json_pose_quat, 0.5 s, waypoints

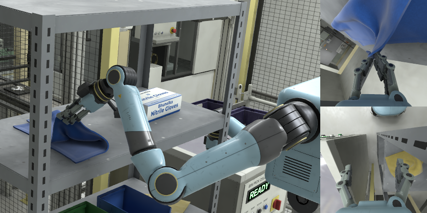R 516 -241 1100, 0 0 -100, 0 100 0, 104. L 588 504 1465, 72 24 -65, -60 68 -41, 3. Camera -530 1491 2004, 58 -75 -31, -77 -64 10
{"right": {"position": [0.516, -0.241, 1.100], "rotation": [0.000, 0.000, -1.000, 0.001], "gripper": 0.104}, "left": {"position": [0.588, 0.504, 1.465], "rotation": [0.415, -0.394, 0.819, -0.051], "gripper": 0.003}}

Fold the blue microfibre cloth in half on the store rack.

{"right": {"position": [0.515, -0.242, 1.100], "rotation": [0.000, 0.000, -1.000, 0.000]}, "left": {"position": [0.651, 0.468, 1.515], "rotation": [0.458, -0.385, 0.800, -0.052], "gripper": 0.000}}
